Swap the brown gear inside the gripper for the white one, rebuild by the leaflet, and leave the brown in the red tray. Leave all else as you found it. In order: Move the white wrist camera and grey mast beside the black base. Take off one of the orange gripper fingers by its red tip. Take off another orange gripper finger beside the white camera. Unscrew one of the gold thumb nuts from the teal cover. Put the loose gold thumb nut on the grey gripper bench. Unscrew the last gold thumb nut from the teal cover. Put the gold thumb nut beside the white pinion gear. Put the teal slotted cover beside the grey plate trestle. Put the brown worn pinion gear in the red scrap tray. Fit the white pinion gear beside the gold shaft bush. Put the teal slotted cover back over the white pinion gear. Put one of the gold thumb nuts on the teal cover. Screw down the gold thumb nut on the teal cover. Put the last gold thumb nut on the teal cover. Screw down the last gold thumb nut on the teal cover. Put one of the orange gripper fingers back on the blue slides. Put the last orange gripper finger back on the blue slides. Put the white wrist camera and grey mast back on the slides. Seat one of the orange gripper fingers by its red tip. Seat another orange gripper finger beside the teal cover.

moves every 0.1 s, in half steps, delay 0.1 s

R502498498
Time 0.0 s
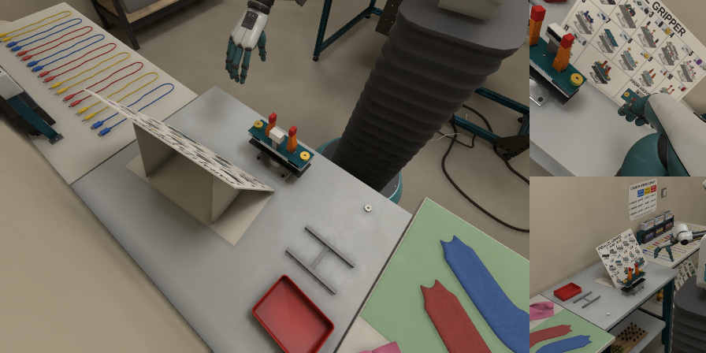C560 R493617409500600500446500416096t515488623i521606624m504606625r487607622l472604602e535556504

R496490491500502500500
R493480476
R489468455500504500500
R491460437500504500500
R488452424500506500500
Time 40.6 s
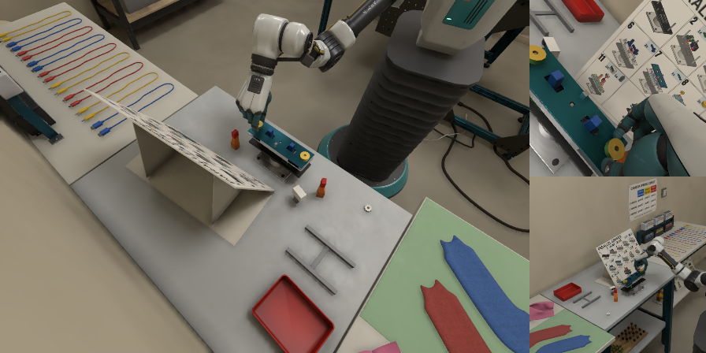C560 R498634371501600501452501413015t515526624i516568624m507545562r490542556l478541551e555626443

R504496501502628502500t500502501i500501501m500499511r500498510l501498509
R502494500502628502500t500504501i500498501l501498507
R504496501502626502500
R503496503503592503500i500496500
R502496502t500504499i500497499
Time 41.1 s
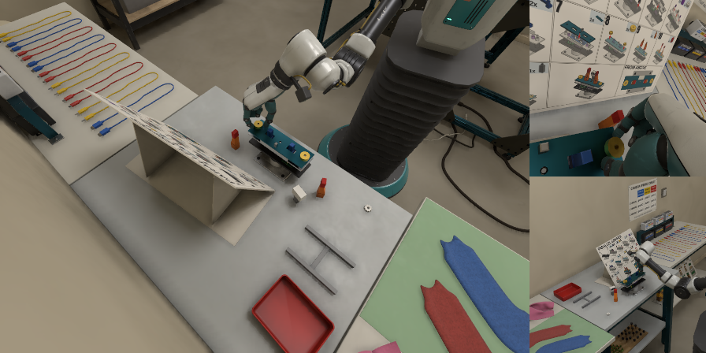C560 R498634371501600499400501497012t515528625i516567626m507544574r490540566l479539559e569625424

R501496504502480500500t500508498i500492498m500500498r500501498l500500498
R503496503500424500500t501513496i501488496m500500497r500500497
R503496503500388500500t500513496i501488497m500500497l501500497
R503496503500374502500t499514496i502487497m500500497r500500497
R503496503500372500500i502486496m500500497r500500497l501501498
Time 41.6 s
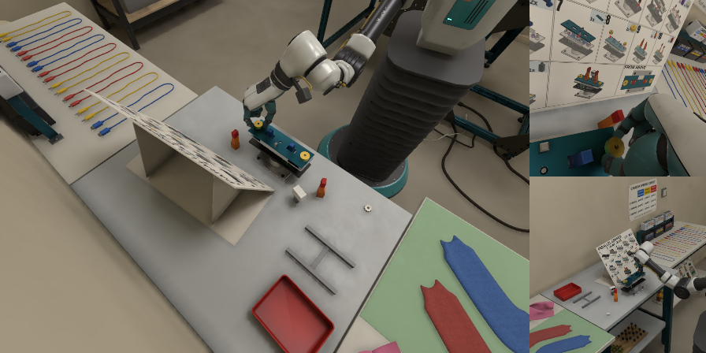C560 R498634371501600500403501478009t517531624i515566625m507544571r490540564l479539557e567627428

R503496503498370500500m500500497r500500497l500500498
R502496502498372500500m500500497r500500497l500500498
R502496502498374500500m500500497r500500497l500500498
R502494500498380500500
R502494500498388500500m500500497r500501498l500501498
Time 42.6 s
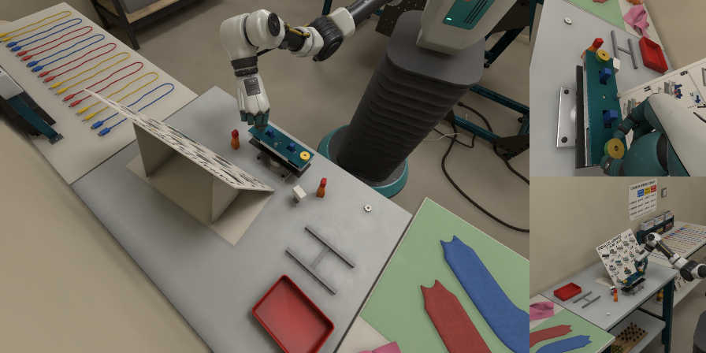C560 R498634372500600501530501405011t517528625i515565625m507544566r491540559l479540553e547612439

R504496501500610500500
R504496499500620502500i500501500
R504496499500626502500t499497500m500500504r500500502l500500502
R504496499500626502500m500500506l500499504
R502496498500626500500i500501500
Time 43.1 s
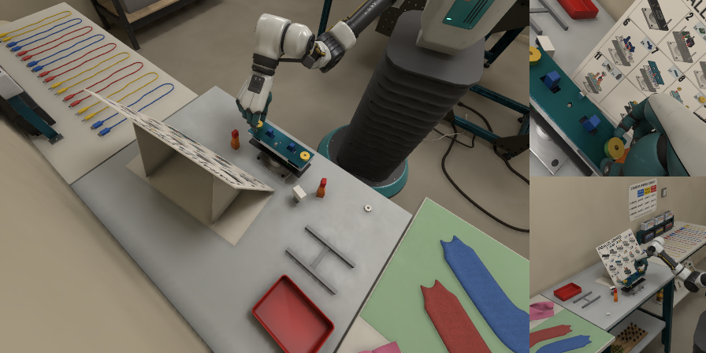C560 R498634372500600500448501415017t516525624i515570625m507544567r491540560l479540554e555627442

R502496500502626500500t499504500i500497500m499500505r499500505l500499504
R502496500502626500500
R504496501502622500500
R504496501502584502500t500503500i500496500
R504494501504534501500t500501500i500499500
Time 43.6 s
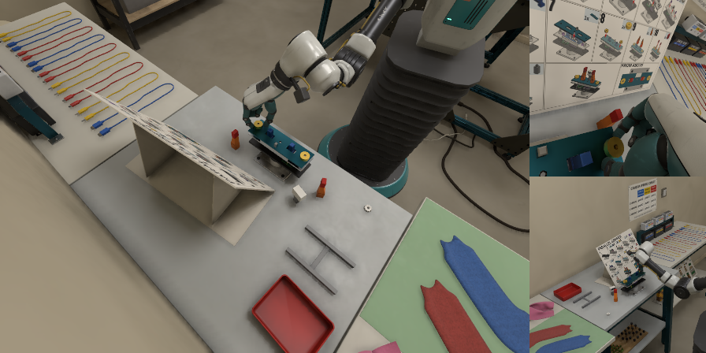C560 R498634371501600499400501501013t515527624i515568625m506544574r490540565l478539560e569625424

R502496502504466501500t501505499i501495499m500500498r500500499l501501499
R502496502502414500500t501509497i501490497m500500497r500500497l501500497
R503496503500382500500t501512497i502487497m500500497l501501497
R503496503500374500500m500500497r500500497
R504494501500372500500t500511497i502488497m500500497r500500497l501501497
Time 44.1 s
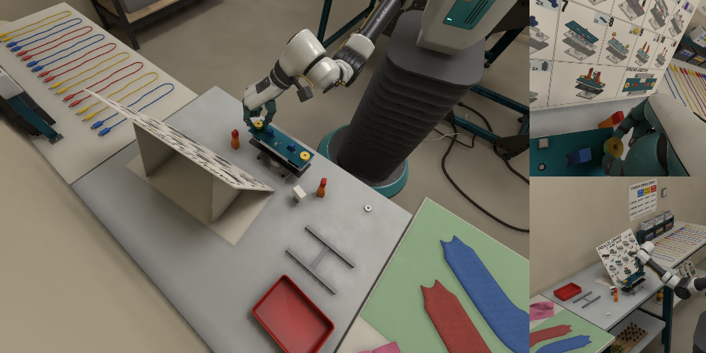C560 R498634372500600500404500473009t516531623i515566625m506544572r490540563l479539557e567628429

R504494501498372500500i502487496m500500497
R504494501498372498500t500511497m500500497r500500497l500500498
R502496500498374498500m500500497r500501497l500500498
R502496498498382498500
R502496498498390500500t501512497i501488497m500500497r500501498l500501498
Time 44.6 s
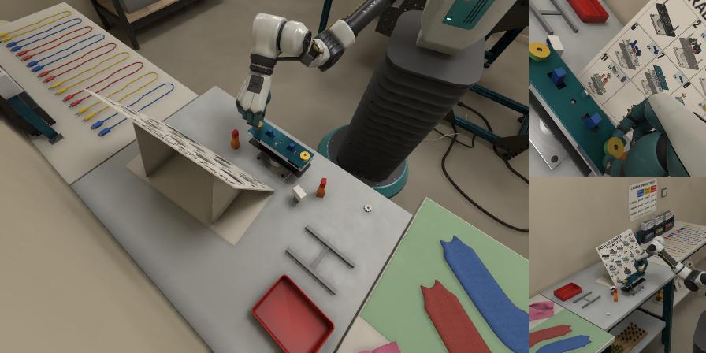C560 R498634372500600502475501403009t515531624i516565625m506544567r490540559l479540554e552623444

R504494499498414500500t500507498i500494498m500500499l500500499
R506492499498450500500t500501500i500499500m500500501r500499501l500500501
R506492501498500500500t499499500i500503500
R504494501500552500500t500498499i501504500
R503496503500588500500t500499499
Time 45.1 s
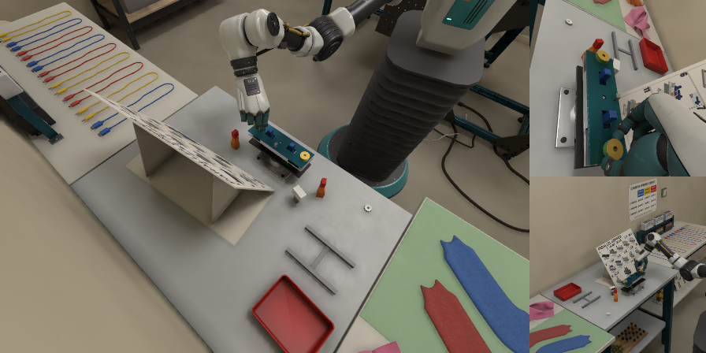C560 R498634371500600500530501405012t515528624i516565625m506544566r490540559l478540553e547612439

R504496501500610500500i500501500
R502496500500620500500
R502498498500624500500t500498500i499500500m500500502r500500502l500500501
R502498498500628502500t500497501i499501501m500500505r500501503l501499504
R502498500500628502500i500502501m500500506r500500504
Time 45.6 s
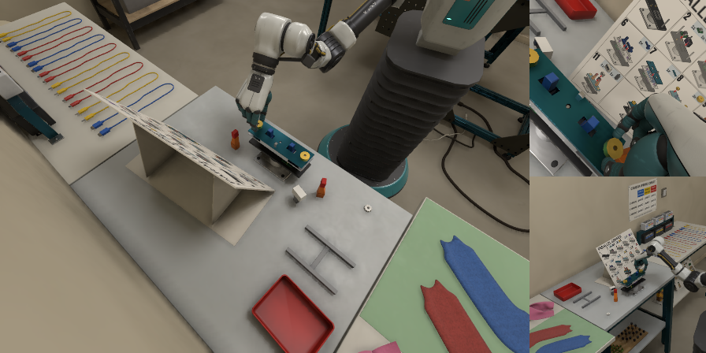C560 R498633371501600500447501415014t515527623i516568625m506544567r490540559l478540554e555627442

R504496501502628500500t500503501i500497501m500500506r500500505l501499505
R504496501502626500500i500495500r500500504l500500503
R504496501504620501500t500501500i499498500
R502496502503580503500t500506499i500494498m500500499r500501500l500500499
R502496502504528501500t500511497i501489497m500500497r500500497l500500497
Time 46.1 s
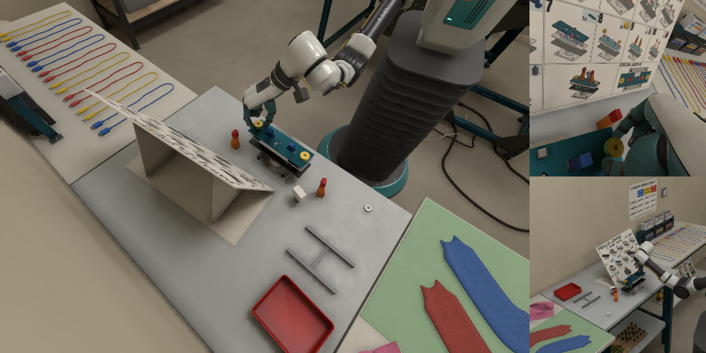C560 R498634371501600499400501503012t515527625i515566626m506544574r490540566l479539560e569625423

R503496503502460500500t501515496i502484495l501500497
R503496503500410500500m500500497r500500497
R503496503500380500500m500500497r500500497l501501497
R502494500500374500500m500500497
R502494498500374500500m500500497r500500497
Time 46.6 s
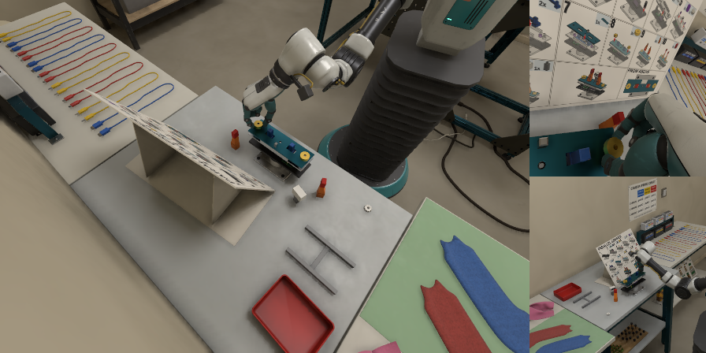C560 R498634372501600500404501471009t517530624i515565625m506544570r490540562l479539556e566628429

R504494499500372500500t499513496m500500497r500500497l500500498
R504494499498372500500
R504494501498374500500m500500497r500501497l500500498
R504494501497382497500
R502494500498390498500m500500497l500501499
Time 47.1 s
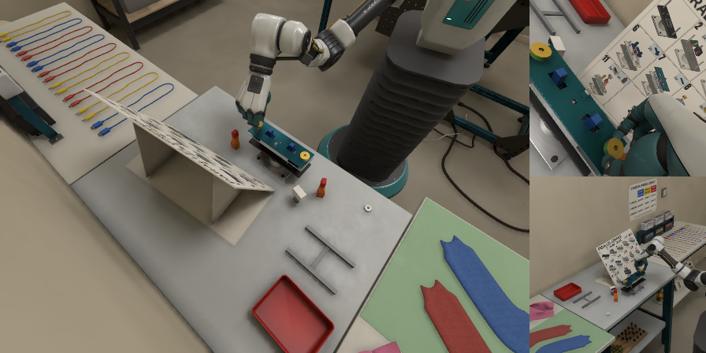C560 R498634372500600502476501403009t516530624i515564625m507544566r490540558l479540553e551623444

R502494500498416498500
R504494501498454500500t499513496i502487496m500501498r499501499l500501499
hold
hold
Rt498512497i502490497r500502499
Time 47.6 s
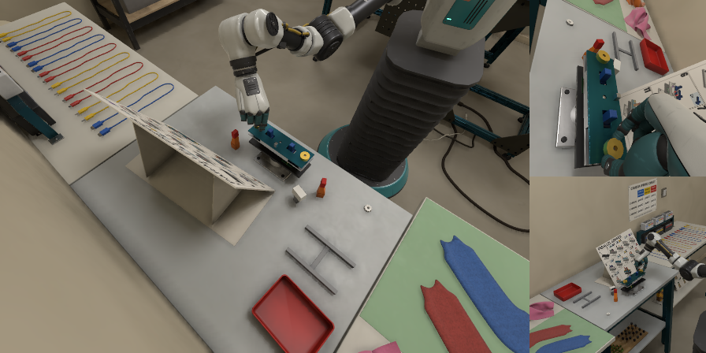C560 R498634372500600501533500406010t516529624i515564625m507545563r490542556l478541551e547611438

Rt498507499i501494499l500501500
Rt498506499i501495499m500500501r500501500
R504494501r500499501l500500501
Rm500500502r500499502
R504494501l501499501
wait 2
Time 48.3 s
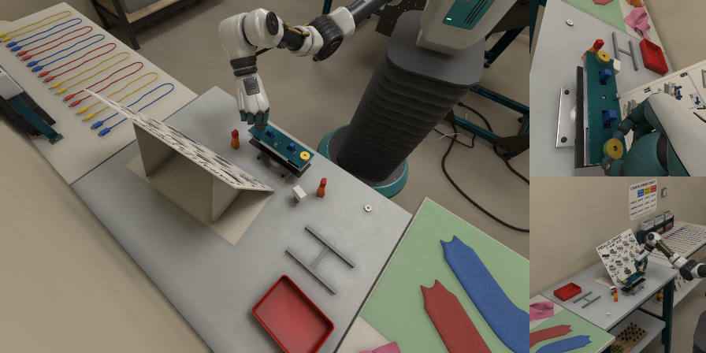C560 R498633372500600501533500406011t515529624i515564625m507545564r490542557l478541552e547611438

R504496501t499503499i500498499
R504496501500508500500t501500500i500501500l499500500
R504496501500540500500t500498500i500502500
R504496501500576500500t500496500i500504500
R504498501500604502500t500496500i500505500
R504496501500616502500
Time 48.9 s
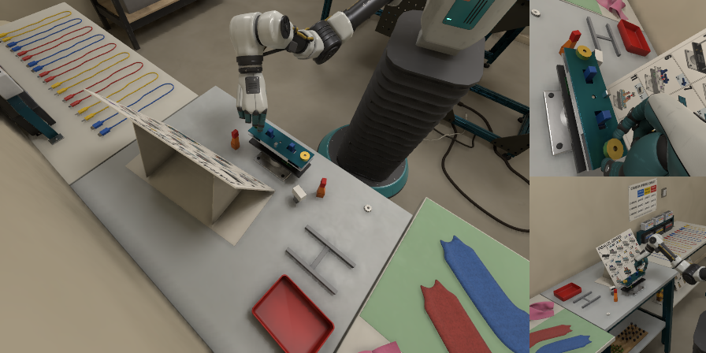C560 R498633372500600501501501400016t515525625i515567625m507545565r490542558l477541552e548617442

R504496501500624500500i500502500m500499503r500499502l501499502
R504496501500624500500m500499505r500499505l501499504
R504496501500628500500m500499507r500499504l501500503
R504496501502626500500t500503500m500500507r500499507l501499505
R504496499502626500500t500506500i500496500l501499504
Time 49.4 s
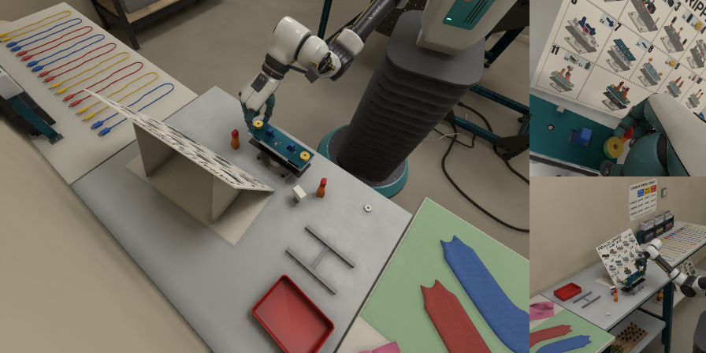C560 R498633372501600499415500447019t515523625i515570625m507543571r490541562l478540556e561629437

R504498499504626501500
R504496499503598503500r500500501
Ri500499500
R503496503502484500500t500506498i500494498m500500499r500500498l500500499
R503496505502428498500t501511496i501490497m500500497r500500497l500500497
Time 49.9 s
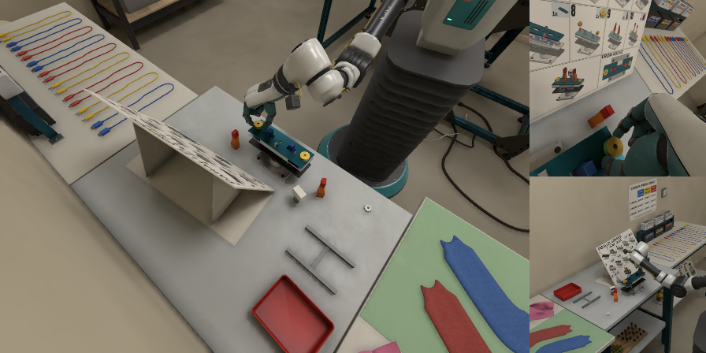C560 R498633371500600499402500517012t515529625i515568625m507544574r490540566l479539559e570622421

R503496505500390500500t501513496i502487496r500500497l501500497
R503496503500376500500t500511497m500500497r500500497
R504496501500372500500m500500497r500500497l501501498
R502494498500372500500m500500497r500500497l500500498
R504494499498374500500i501488497m500500497r500500497l500500498
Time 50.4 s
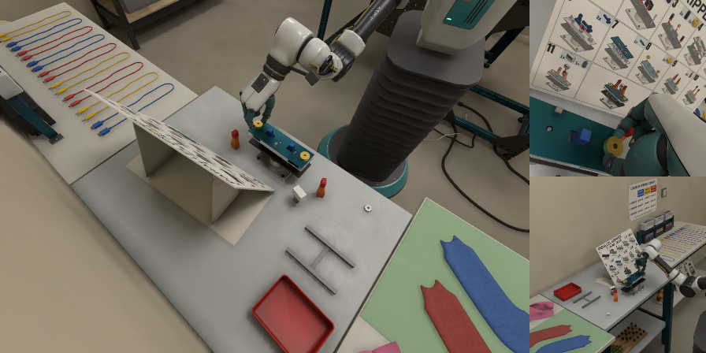C560 R498633372500600501426501433008t515532624i516567625m507544570r490540562l479540556e562629436

R504494499498374498500t501511497m500500497r500500497l500500498
R504496499498378498500
R504496499498388498500m500500497r500501497l500501498
R504496499496404499500t501508498i501492499m500500498r500501499
R504494499498440500500t500503499i500498499m500500501r500500501l500500501
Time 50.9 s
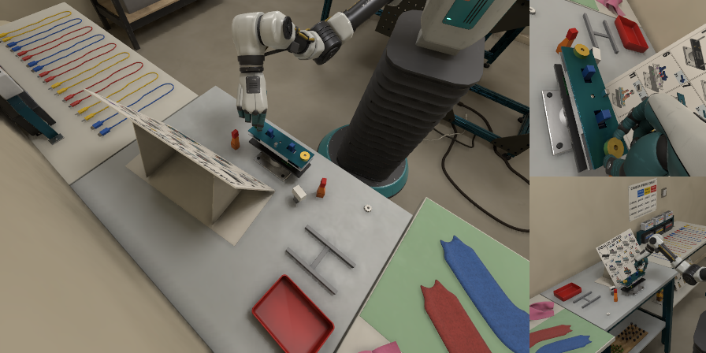C560 R498633372500600501514501401009t514531624i515565624m507544565r490541558l479540553e549617442

R504496499498484500500t500499500i500502500
R506496501500540500500t500498500i500505500
R503498503500584500500i500504500
R503498503500612500500i500501500
R504498501500622502500i500498500
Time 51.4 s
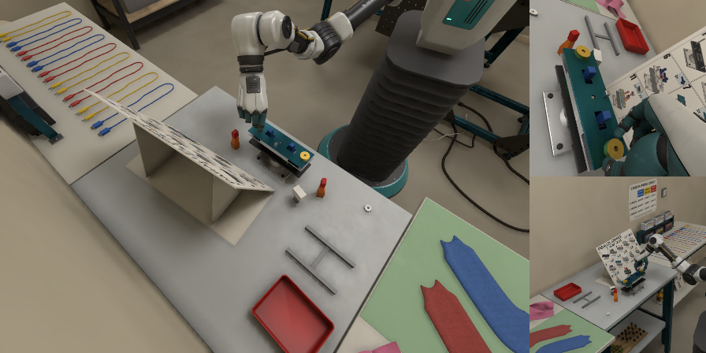C560 R498633372501600501488501401014t514528624i515569624m507544567r491540559l479540554e550621444

R504496499500624502500t500497500i500499500m500500503r500500502l500500502
R502496498500626502500m500500504
R502496500500628500500t500497500i500501500m500500502
R502496500502626500500t501503500i500499501m499500505r500500505l500499504
R504496501504626501500t501505500i500498501
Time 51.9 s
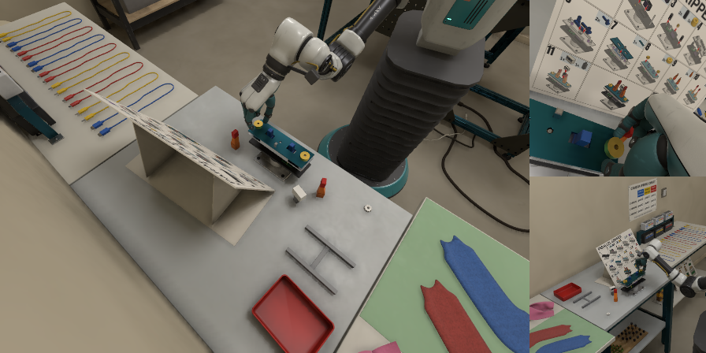C560 R498634371501600499413501451016t514525624i515569625m507544570r491540561l478540556e561629436

R504496501504622501500
R504494501503588503500t500501500
R502494500503540503500t500504499i500494498m500500499r499500500
R502496500502472500500t501509498i502489497m500500497r500500497l501501498
R504496501500418500500t501507498i501491498
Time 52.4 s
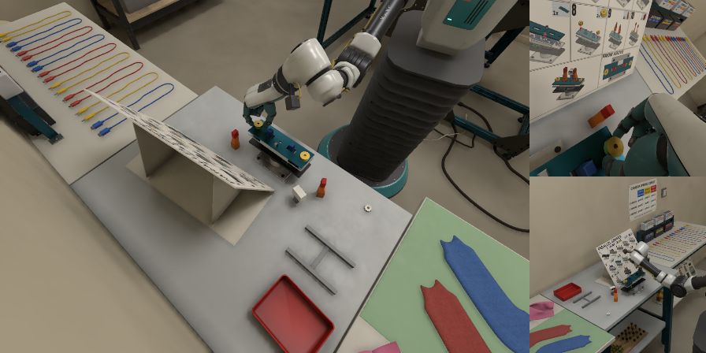C560 R498633371500600500401500516011t515530624i515567625m506544573r490540566l478539559e570622420

R503496503500386500500t501504499i501495499m500500497r500500497l501501497
R503496503500374500500t499504499i500494499m500500497r500500497l500500498
R504496501500372500500t499505498i501493498m500500497l500500498
R504496501500372500500t499507498i501491498m500500497r500500497l500500498
R504496501498372500500t499509498i501490498m500500497r500500497l501501498
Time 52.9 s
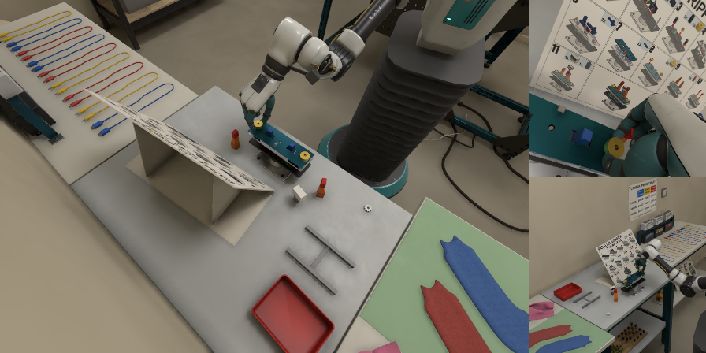C560 R498634371500600501428501430009t516531624i515566625m506544568r490540561l479540555e561629436

R504494501498372500500t500510497i502489497m500500497l501501498
R502494500498380498500t500512497i502488497m500500497r500501497l500501498
R502494500498386498500l500500498
R502494500498412498500t500507498i501494498r500500499l500500499
R504492501496448499500t500501500i499500500m500500501r500499501l500500501
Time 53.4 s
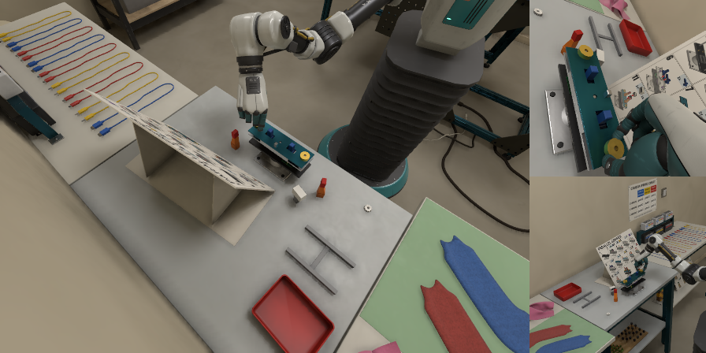C560 R498633372500600501519501402009t516530624i516564625m506544564r491541557l479541552e548616441

R504492501498498500500t500499500i500503500m500500502
R503492503500552502500t499497500i499505501
R502494502502590502500i500504500m500500501r500500501
R504496501500612500500
R502496498498620500500t500498500i500501500m500500502r500500502l500500502
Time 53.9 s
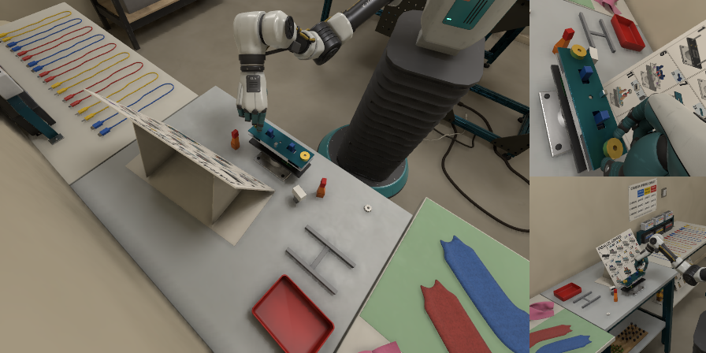C560 R498633372500600501494501400015t516526624i515568625m506544566r491540559l478541553e548618443

R502498498500626500500i500501500m500500505l500500503
R502498500500628502500t500498500i500501500m500500506r499501504
R504498501502628500500m500500505r499501504
R504496501502626500500t499505500i500496500m500500504r500500505l501498504
R504496501502626500500t500504500
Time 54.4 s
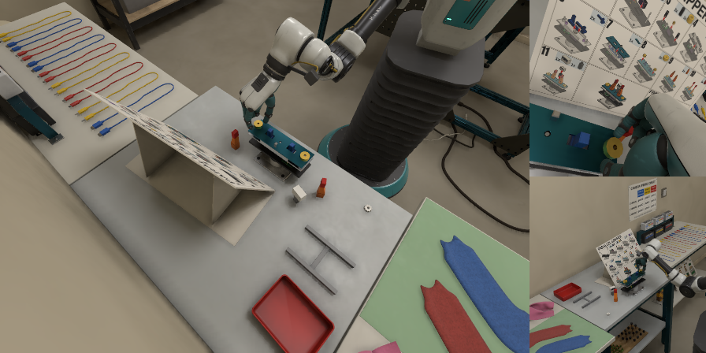C560 R498633372501600499411501454017t515524624i515570625m506543572r490541563l478541556e562629435

R504496501503618503500t500504500i500496500
R504496501503580503500t500501500i500499500
R504494501504528501500t500505499i500494499m500500499r500500499l500500499
R504496501502460500500t501510497i502488497m500500497r500500497l500500497
R504496501500410500500t501513496i502486496
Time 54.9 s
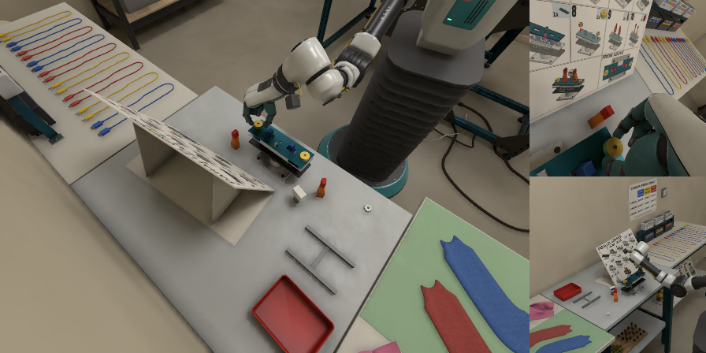C560 R498633371500600500401500514011t515529624i515567625m506543573r490540565l479539559e570622421

R505496503500382500500i502486496m500500497r500500497l501500497
R503494505500374500500i502486496m500500497r500500497l501501497
R503494503500372500500t499511497m500500497
R504494501500372500500m500500497r500500497l500500498
R502496500500372500500m500500497r500500497l500500498
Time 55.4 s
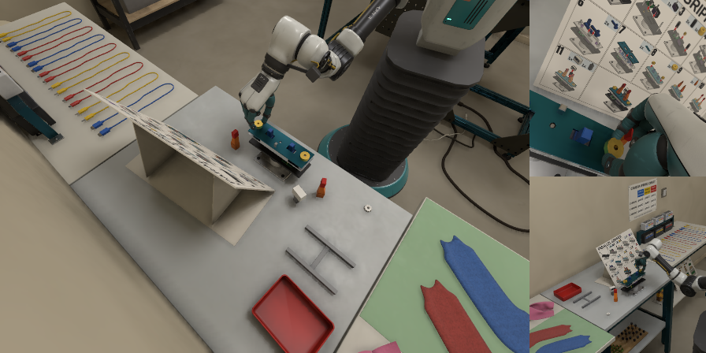C560 R498633371500600501439501420008t516531624i516565625m507543568r491540560l479540554e557628440

R502496500498374500500
R502496500498380498500t500512497i501488497m500500497r499501498l500501498
R502496500498386498500
R504496499496416499500
R504496499496456499500t500514496m500501498r500501499l500501499
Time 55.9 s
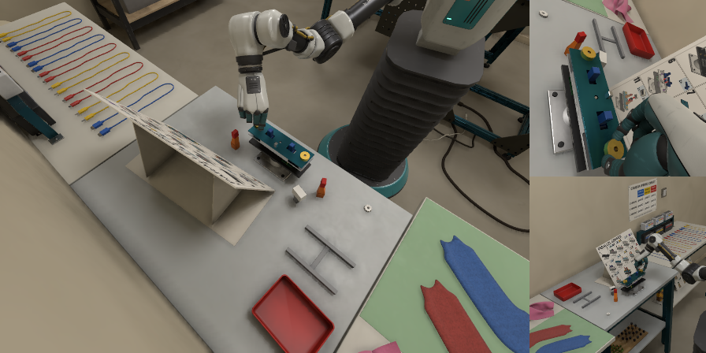C560 R498633372500600501522501402009t516529624i515563625m507543564r490541558l479540552e548616441

hold
Rt499513496i502491497r500501499l500501499
hold
Rt499508498i501494498
Rt500502500i500499500
